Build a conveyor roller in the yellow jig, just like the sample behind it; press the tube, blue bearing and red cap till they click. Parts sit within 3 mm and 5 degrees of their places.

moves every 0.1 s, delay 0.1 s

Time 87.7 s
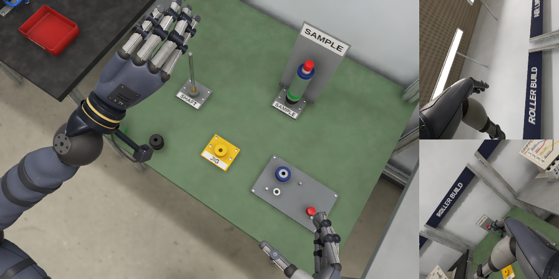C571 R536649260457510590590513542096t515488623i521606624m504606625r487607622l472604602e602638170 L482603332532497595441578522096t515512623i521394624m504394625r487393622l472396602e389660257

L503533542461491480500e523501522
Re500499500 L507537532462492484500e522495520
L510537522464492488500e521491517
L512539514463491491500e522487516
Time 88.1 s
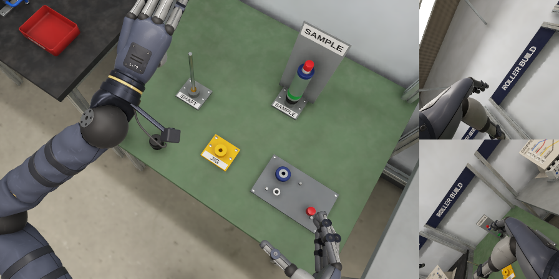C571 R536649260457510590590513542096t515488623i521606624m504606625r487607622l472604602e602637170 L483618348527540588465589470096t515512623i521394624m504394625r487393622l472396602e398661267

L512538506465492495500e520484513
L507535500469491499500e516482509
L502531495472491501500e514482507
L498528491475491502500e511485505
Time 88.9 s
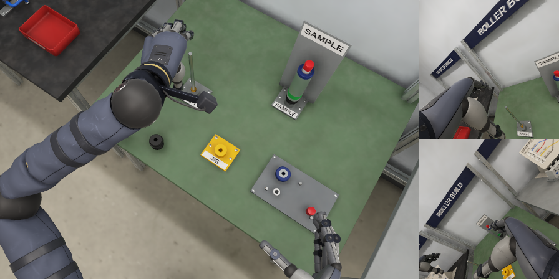C571 R536649260457510590590513542096t515488623i521606624m504606625r487607622l472604602e602637170 L484647343509594532487533407096t515512623i521394624m504394625r487393622l472396602e410647274

L493508487487494504500e505489500
L493505488489495503500e503490499
L494504490491496503500e503491499
L495503492493496503500e503492499
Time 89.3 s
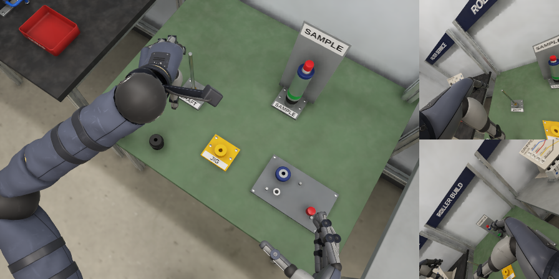C571 R536649260457510590590513542096t515488623i521606624m504606625r487607622l472604602e602637170 L481650337503599516493516402096t515512623i521394624m504394625r487393622l472396602e412642274

L497501495
L499500497498499501500
L499500499
hold
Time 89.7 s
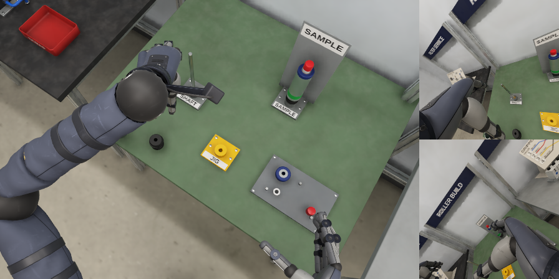C571 R536649260457510590590513542096t515488623i521606624m504606625r487607622l472604602e602637170 L480651335500599512495512401096t515512623i521394624m504394625r487393622l472396602e412641273

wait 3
Li501500500r500507501l500501501
Li502500500m501500500r500533498l502518507
Li502500500m502500500r502561474l505549500
Lr502554453l507562474
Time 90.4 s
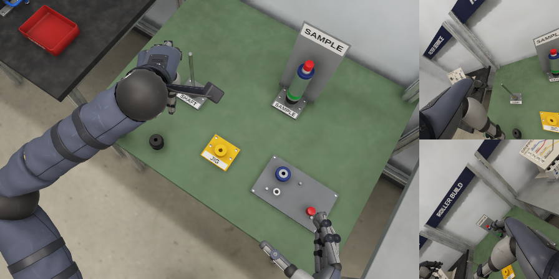C571 R536649260457510590590513542096t515488623i521606624m504606625r487607622l472604602e602637170 L480651335500599512495512401096t515512623i522395624m504394625r487406623l472401605e412641273

Lr504529453l505542454
Lr502507474l503514462
Lr500501492l501500481
Lr500500494l501500493
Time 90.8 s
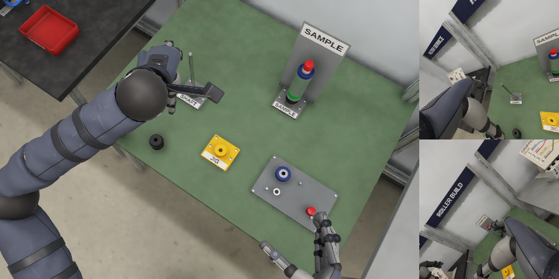C571 R536649260457510590590513542096t515488623i521606624m504606625r487607622l472604602e602637170 L480651335500599512495512401096t515512623i523394624m506394625r490460572l478461567e413641273

L500503504t500495501i501507501m500505500
L501511512
L502521523t500489501i500512501m500511500
L503529533t500486500i500512500m500512500
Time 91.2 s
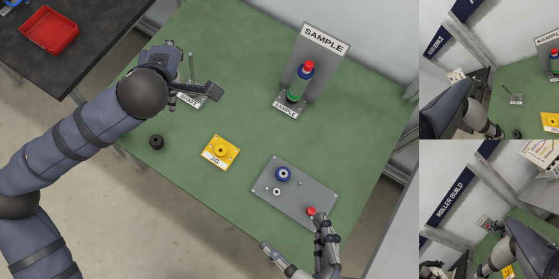C571 R536649259457510590590513542096t515488623i521606624m504606625r487607622l472604602e602637170 L480653338500599512495512401094t515508624i524401625m506398625r490460566l479461560e413642274

L504534540t500488500i500512500m500512500
L504535545t500488500i500511500m500512500
L504535546t500486500i500512500m500512500
L503534546t500487500i500512500m500512500e522501510
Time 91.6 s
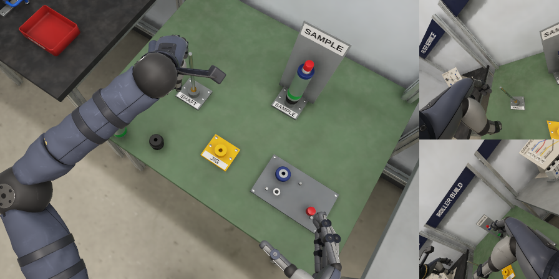C571 R536649260457510590590513542096t515488623i521606624m504606625r487607622l472604602e602637170 L481666354500599511495511401065t515493624i524415626m506412625r490460566l479461560e418644277

L502534546t500489500i500512500m500512500
L503532544t500492500i500506500m500510500
L503532540t500498500i500504500m500505500
L503529535t500497500m500503500
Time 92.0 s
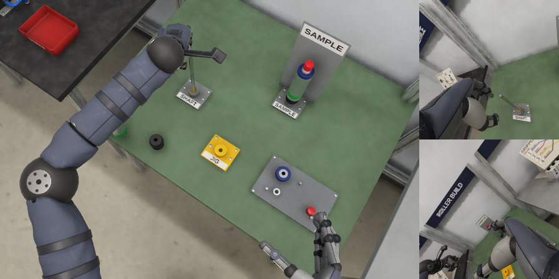C571 R536649260457510590590513542096t515488623i521606624m504606625r487607622l472604602e602637170 L483682375500599511495511401034t515478624i524430626m506429625r490460566l479461560e433647283

L502524528t500498499i500503499m500502499
L501517520t500499500i500501500m501501500
L500511513t500499500
Li500499500
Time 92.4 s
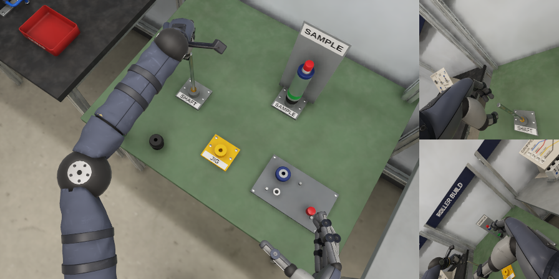C571 R536649260457510590590513542096t515488623i521606624m504606625r487607622l472604602e602637170 L483691385500599511495511401030t515476624i524432625m506431625r490460566l479461560e441650286

L501501501
hold
hold
L500499500
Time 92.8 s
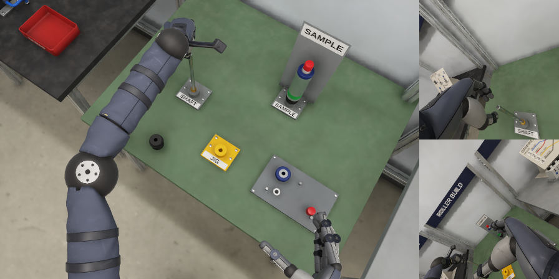C571 R536649260457510590590513542096t515488623i521606624m504606625r487607622l472604602e602637170 L484693387500599512495512401030t515476624i524431625m507430625r490460566l479461560e443651286

hold
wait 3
L501510500
L502521501
L502526501
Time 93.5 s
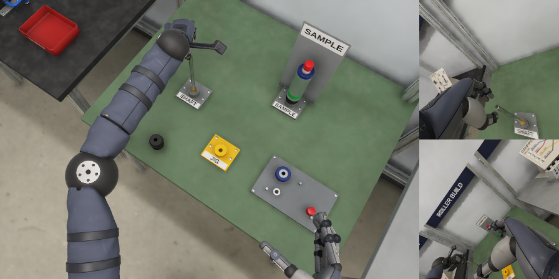C571 R536649259457510590590513542096t515488623i521606624m504606625r487607622l472604602e602637170 L484695387500599512495512401030t515476624i524431625m507430625r490460566l479461560e443652286

L502523501
L501517500
L501510500t500496500i500503500m500504500
L500505499t500495500i500504500m500505500
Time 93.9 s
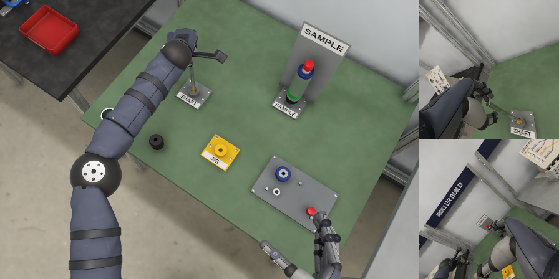C571 R536649260457510590590513542096t515488623i521606624m504606625r487607622l472604602e602637170 L485704388500599512495512401030t515476624i524431625m507431625r490460566l479461560e444656287

L500503499i500504500m500505500
Lt500496500i500504500m500505500
Lt500496500i500504500m500505500
Li500504500m500505500
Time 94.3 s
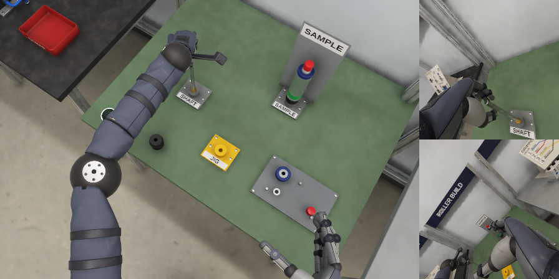C571 R536649260457510590590513542096t515488623i521606624m504606625r487607622l472604602e602637170 L485705387500599512495512401018t515470624i524436625m507437625r490460566l479461560e444657287

Lt500496500i500504500m500505500
Lt500496500i500504500m500505500
Lt500496500i500505500m500506500
Lt499496500i500505500m500506500
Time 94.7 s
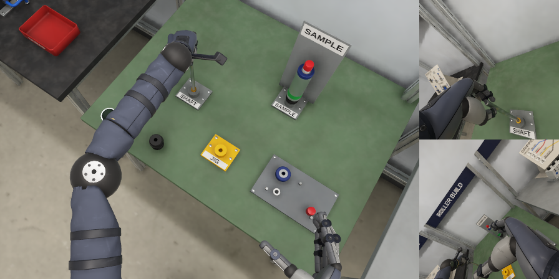C571 R536649260457510590590513542096t515488623i521606624m504606625r487607622l472604602e602637170 L485705387500599512495512401008t516465624i524441625m507443626r490460566l479461560e444657287

Lt499500500i500505500m499501499
Lt500497499i499501500m499502499
L500499500t501491497i499502499m499504498r500499498l500499499e501497500
L500495500t501486495i499504498m500507497r500500497l500500497e502493500
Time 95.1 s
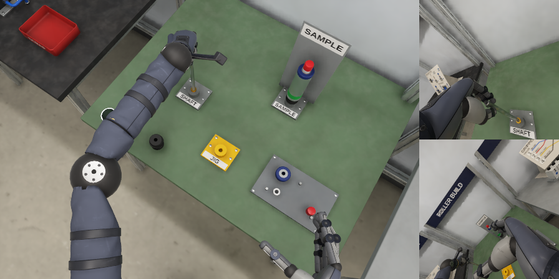C571 R536649260457510590590513542096t515488623i521606624m504606625r487607622l472604602e602637170 L485705387500599512495512401005t515465625i524444626m506446626r490460566l479461560e444657287

L501489500t501489497m500506498r500500497l501500497e501494499
L501484499i499506498m500505498r500500497l501500497
L500483499t500489496i498507497r500500497l501499497
L500483499t500488496m499505497r500500497
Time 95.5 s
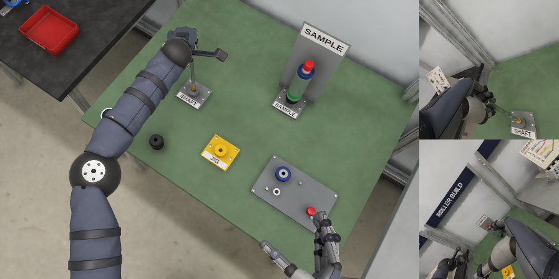C571 R536649260457510590590513542096t515488623i521606624m504606625r487607622l472604602e602637170 L485701387500599512495512401002t516463624i524444626m506448625r490460562l479461556e444654287

L500485499t501487495i498508497m499506497r500500497l500500498
L500490499r500500497l500500498
Lm500505498l500500498
Li498509497r500499498l500499498
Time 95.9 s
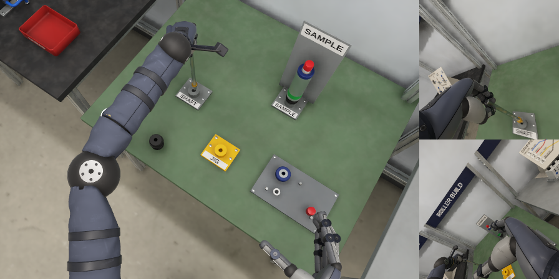C571 R536649260457510590590513542096t515488623i521606624m504606625r487607622l472604602e602637170 L485696387500599512495512401000t516462624i524443626m505450624r491460559l479460553e444652286

L500499500i497510496m501501499
hold
Lm500501500r499499499l500499499
L502498496
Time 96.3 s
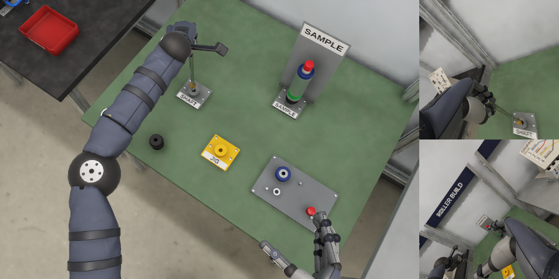C571 R536649260457510590590513542096t515488623i521606624m504606625r487607622l472604602e602637170 L485696387500599512495512401000t516461623i524443626m506451624r491459557l479459552e444652287

L503499491
L505499484500501500500t500488496i498511496r500498499
L508499477500502500500
L512498469500503500500
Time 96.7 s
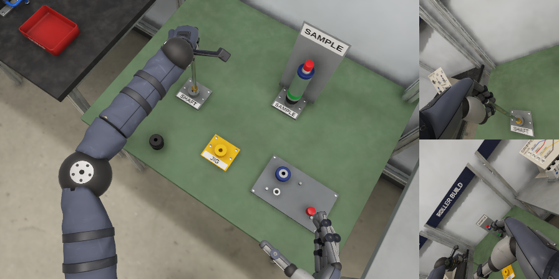C571 R536649260457510590590513542096t515488623i521606624m504606625r487607622l472604602e602637170 L487697383501599512494512401000t515461623i524443626m506451624r490458556l478459551e440652286

L515499461500504500500e474494493
L518499455500504500500e475494492
L519499452499505500500e478498493
L520499451499505500500e482499494
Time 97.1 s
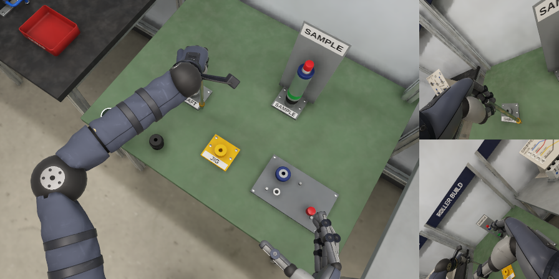C571 R536649260457510590590513542096t515488623i521606624m504606625r487607622l472604602e602638170 L493696366501599513489513401000t515461624i524443626m506451624r490457556l478459551e429650283

L520499451499505500500e486500495
L520499452499505500500e490499496
L519499455499505500500i497512495m501500500e494498497
L516501462499504500500
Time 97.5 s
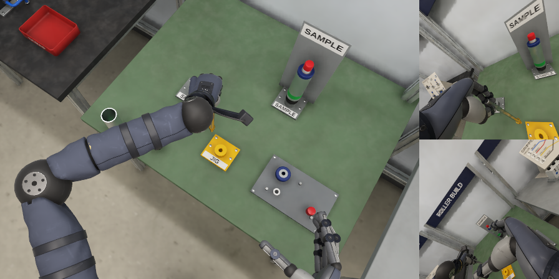C571 R536649260457510590590513542096t515488623i521606624m504606625r487607622l472604602e602637170 L502696346502599512481513403000t515461624i524443626m506451624r490457556l478459551e423650281

L512501470500503500500
L509502479i497510496
L506502487499501500500
L503502492
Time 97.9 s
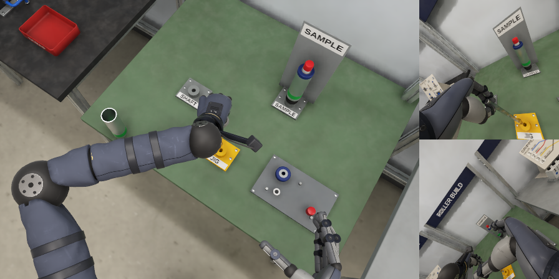C571 R536649260457510590590513542096t515488623i521606624m504606625r487607622l472604602e602637170 L506697334503599513478513403000t515461624i524443626m506450624r490457556l478459551e421649280

L501501496
L500500498
hold
Lt500489496m500499500
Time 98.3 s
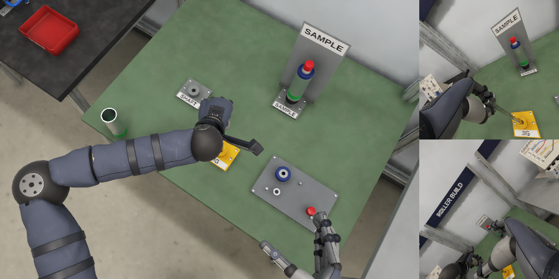C571 R536649260457510590590513542096t515488623i521606624m504606625r487607622l472604602e602637170 L507698333503599512478512403000t516461624i524442626m506450624r490457556l478459551e422650280

hold
hold
hold
hold
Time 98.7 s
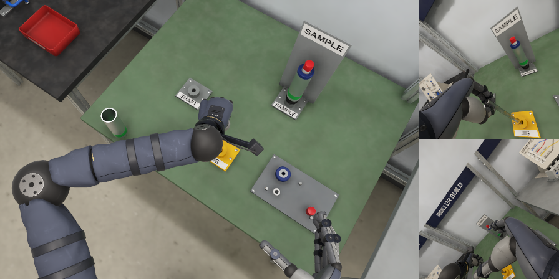C571 R536649260457510590590513542096t515488623i521606624m504606625r487607622l472604602e602637170 L507698333503599512478512403000t515461624i524442626m506450624r490457556l478459551e422650280

L502500501
L503501503
L502501502
L500501500
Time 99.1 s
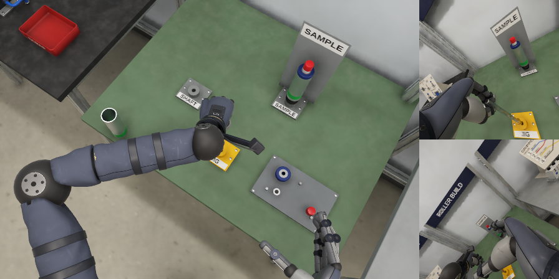C571 R536649260457510590590513542096t515488623i521606624m504606625r487607622l472604602e602637170 L508699333503599512478512403000t515461624i524442626m506450624r490457556l478459551e422650281

L499502499
L499504499
L500505499
L500505499
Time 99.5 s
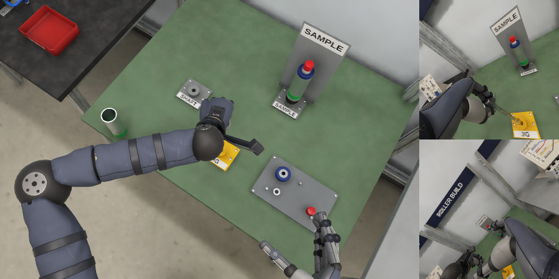C571 R536649260457510590590513542096t515488623i521606624m504606625r487607622l472604602e602637170 L507700333503599512478512403000t515461624i524442626m506450624r490457556l478459551e422650281

hold
L500500500
hold
hold
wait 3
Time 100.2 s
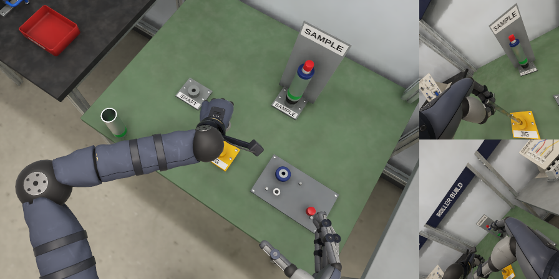C571 R536649260457510590590513542096t515488623i521606624m504606625r487607622l472604602e602637170 L507701333503599512478512403000t515461624i524442626m506450624r490457556l478459551e422651281

L500498499
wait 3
L499503498
L498507496
L498509496
L498508498t500492498i499509497m500499501
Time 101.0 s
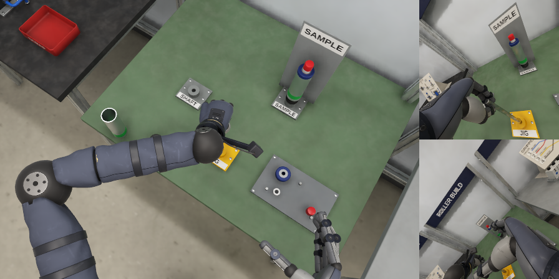C571 R536649260457510590590513542096t515488623i521606624m504606625r487607622l472604602e602637170 L507703333503599512478512403000t515461624i524442626m506450624r490457556l478459551e422651281

L499505499t500497499i500503499
Lt500501500i500499500m500499500
Lt500502500i499498500m500498500
Lt500504500i499497500m500496500
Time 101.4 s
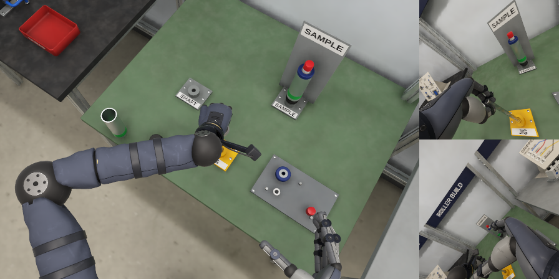C571 R536649260457510590590513542096t515488623i521606624m504606625r487607622l472604602e602637170 L507705332503599512478512403002t515462624i525441626m506450624r490457556l478459551e422652281

Lt500504500i499497500m500495500
Lt500512500i500489499m500483500r500502504l500500503
Lt500512500m500483500r500501504l500501503
Lm500487501r500502507l501502506
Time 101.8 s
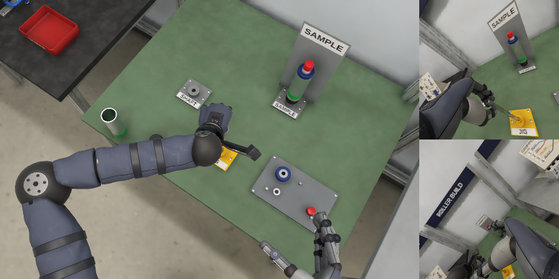C571 R536649260457510590590513542096t515488623i521606624m504606625r487607622l472604602e602637170 L507705332503599512478512403014t515468624i524436626m506442624r490458557l478459551e422652281

Ll500501503
Lr500500503
Lr500500502l500500502
Lt500501501r500500502
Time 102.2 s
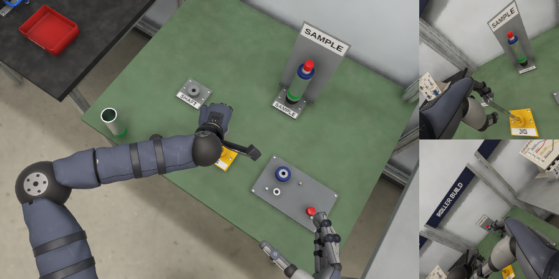C571 R536649260457510590590513542096t515488623i521606624m504606625r487607622l472604602e602637170 L507705332503599512478512403033t515477624i524428625m506429625r490460563l478460556e422652281

Lr500500502
Ll500500501
Lr500500501l500500501
hold
L500498500
L500491500
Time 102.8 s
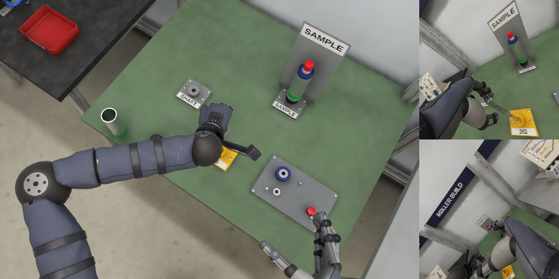C571 R536649260457510590590513542096t515488623i521606624m504606625r487607622l472604602e602637170 L507705332503599512478512403034t515478625i524428625m506429625r490460566l478460559e422652281

L499484500l501501501e498493498
L493492500
L486504501501499500500
L483513503502494497500
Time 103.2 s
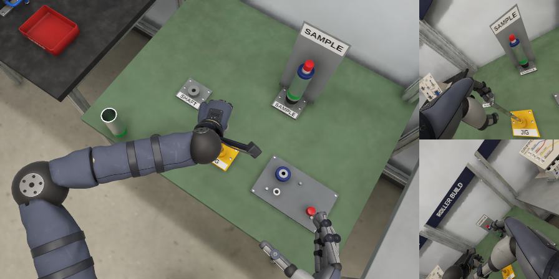C571 R536649260457510590590513542096t515488623i521606624m504606625r487607622l472604602e602637170 L506701332503599512478512403034t515478625i524428625m506429625r490460566l479461560e420651280

L484515503503488493500
L486516503504485492500
L488516502505484491500
L489516502505483491500
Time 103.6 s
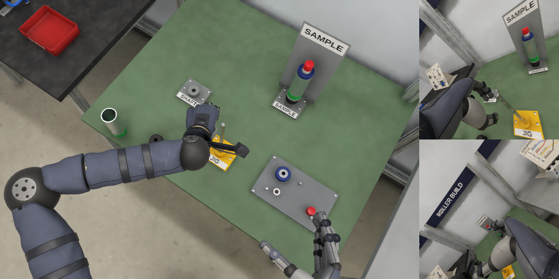C571 R535649260457510590590513542096t515488623i521606624m504606625r487607622l472604602e602637170 L499707334509598517493517402034t515478625i524428625m506429625r490460566l479461560e415655278

L490516503505483491500
L490516503505483491500
L491517502505483491500t500503500i500497500m500496500
L490516502506483492500e508503504
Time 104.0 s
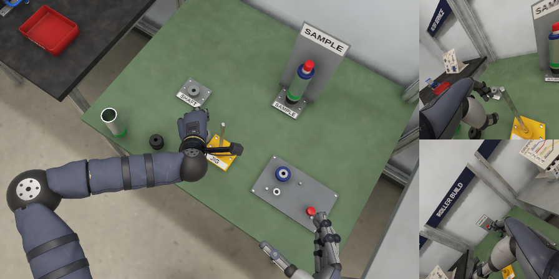C571 R536649260457510590590513542096t515488623i521606624m504606625r487607622l472604602e602637170 L495714335516595527520524405034t515478625i524428625m506429625r490460566l479461560e415658278

L489516502506483492500t500503500i500497500e508501504
L489515501505483491500t500506500i500494500m500494500e508504504
L489515500504483491500t500503500i500497500m500497500
L489514500505484491500t500509500i500492500m500492500
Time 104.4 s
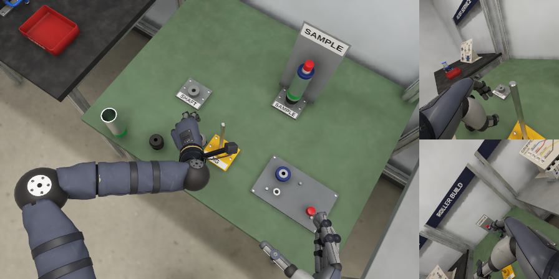C571 R536649260457510590590513542096t515488623i521606624m504606625r487607622l472604602e602637170 L490721336520590539546527416043t515482625i524424625m506424625r490460566l479461560e418660280

L488515499505484491500t500503500i500498500m500497500
L488514498505483491500t500510500i500491500m500490500
Re500501500 L488512497505483491500t500503500i500497500m500497500e507512503
L487511494505483491500t500510500i500490500m500490500
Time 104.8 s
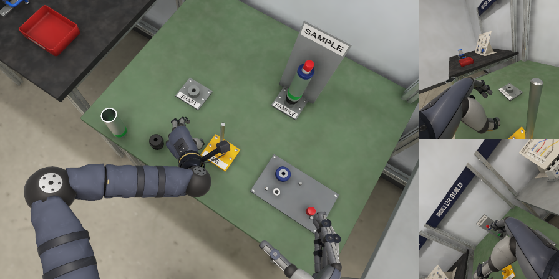C571 R536649260457510590590513542096t515488623i521606624m504606625r487607622l472604602e602637170 L485727337521584551569524432057t515489625i524418625m506417625r490460566l479461560e420663281

L486510492505483492500t500504500i500496500m500497500
L485508491505485492500t500511500i500489500m500489500
L486507490504486493500t500510500i500491500m500490500e496512498
L486506490503488493500m500492500e491523494
